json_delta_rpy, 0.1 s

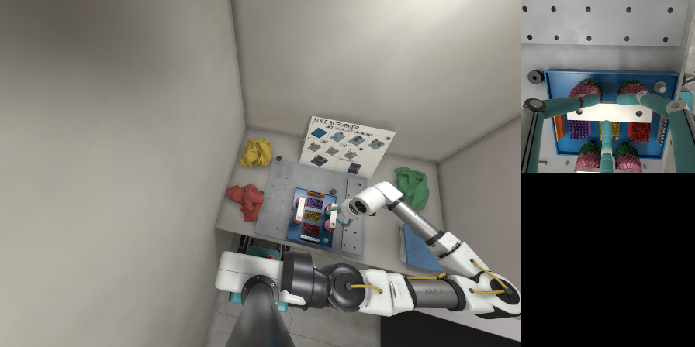R 315 -315 918, 4 6 -100, -83 55 0, 31, tips 0 -20 199, 17 10 199, -24 12 201. Base. Camera 43 -1 1911, 40 7 -91, 16 -99 -1

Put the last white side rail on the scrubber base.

{"arm": {"position": {"x": 0.0, "y": -0.4, "z": -1.5}, "grip": 0.09}}
